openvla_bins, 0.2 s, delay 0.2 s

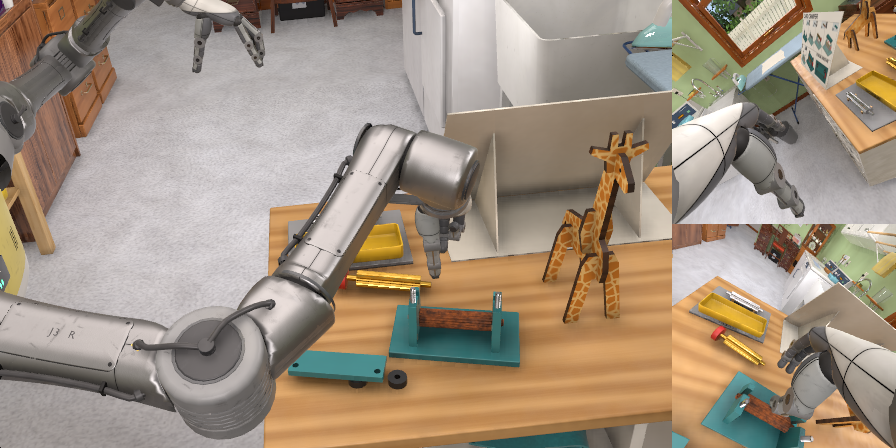R 143 46 1031, 7 83 56, 20 -56 81, 44, tips 14 20 134, 25 81 136, 7 81 136, -11 43 71. L -214 -317 1402, 8 83 55, -98 16 -10, 104, tips 9 10 133, 25 -112 135, 6 -113 135, -11 -113 131. Camera 758, -8 -83 -55

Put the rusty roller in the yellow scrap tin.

134 140 130 128 128 128 109 128 128 128 128 128 128 128 128 128 128 128 128 128 128 128 128 128 128 255 128 128 128 128 128 128 128 128 128 128 128 128
